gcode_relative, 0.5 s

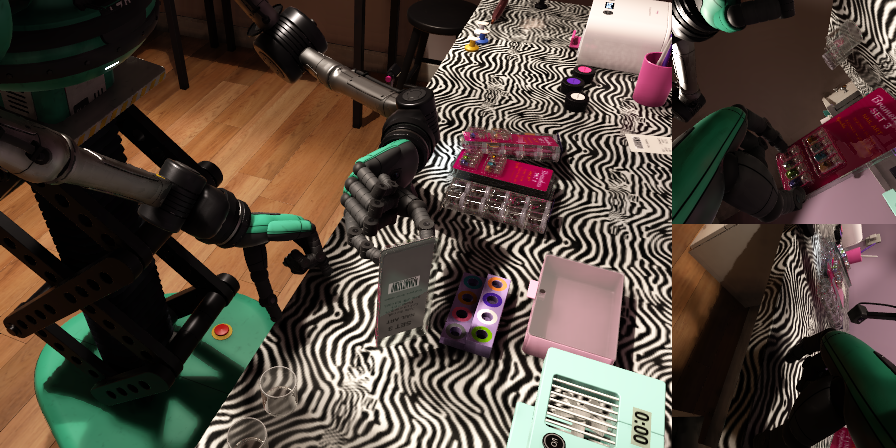R 408 -101 23, 48 -15 -87, 30 95 0, 58, tips 15 -3 124, 15 96 125, 6 44 74, -10 40 66, -21 39 60. L 544 -133 173, 65 -76 -3, 76 65 0, 27, tips 15 -19 125, 16 -75 125, 6 -45 63, -10 -43 56, -22 -42 51. Camera 658 -595 614, -28 70 -66, 93 37 0

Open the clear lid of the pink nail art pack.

T1 G91 G1 X-2.6 Y-0.9 Z1.8 A0.1 B-0.2 C2.1 S58.4
T2 G91 G1 X1.0 Y0.4 Z-3.1 A3.2 B3.9 C2.9 S11.8
